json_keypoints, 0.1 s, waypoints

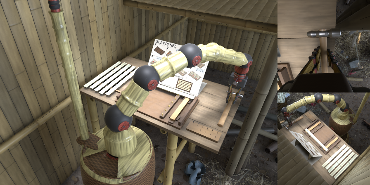R 690 -381 825, -1 1 -100, 1 -100 -1, 22. Base. Camera -522 -485 1713, 66 44 -61, 54 -84 -2
{"arm": {"points": [691.1, -382.4, 945.5, 689.6, -359.9, 825.7, 689.9, -402.0, 825.2]}, "base": [0.0, 0.0, 0.000]}

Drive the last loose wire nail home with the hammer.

{"arm": {"points": [690.6, -381.9, 924.0, 690.4, -370.8, 804.1, 690.6, -391.2, 804.0]}, "base": [0.3, -0.2, 0.000]}
